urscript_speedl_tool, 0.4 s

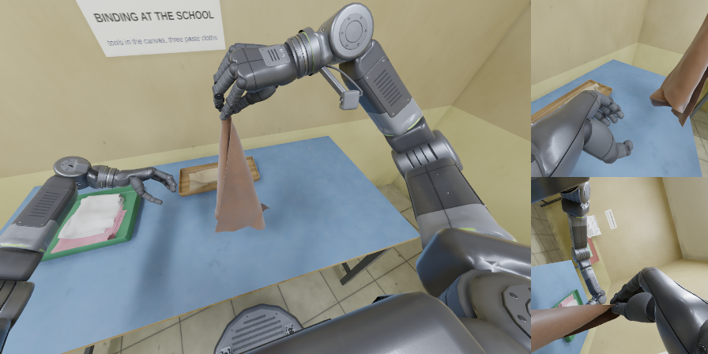R -71 159 318, -67 72 17, -64 -45 -62, 0, tips 14 44 125, 22 52 126, 4 49 126, -13 47 122, -28 49 109. L -316 456 356, 66 67 -34, -52 8 -85, 40, tips 15 -19 124, 21 -74 125, 4 -74 125, -12 -75 122, -28 -77 109. Base. Camera 673, 0 73 69, 100 0 0

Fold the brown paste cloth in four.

speedl(in_tool([-0.016, 0.141, 0.056, -0.17, 0.05, -0.07]), a=5) # right
rq_move(253) # right
set_thumb([0.000, 0.000, 0.000]) # right
set_index([0.000, 0.000, 0.000]) # right
set_middle([0.000, 0.000, 0.000]) # right
set_ring([0.000, 0.000, 0.000]) # right
set_little([0.000, 0.000, 0.000]) # right
speedl(in_tool([0.005, -0.009, -0.002, -0.11, 0.15, 0.10]), a=5) # left
rq_move(149) # left
set_thumb([0.000, 0.000, 0.000]) # left
set_index([0.000, 0.000, 0.000]) # left
set_middle([0.000, 0.000, 0.000]) # left
set_ring([0.000, 0.000, 0.000]) # left
set_little([0.000, 0.000, 0.000]) # left
set_base([0.000, 0.000, 0.000])
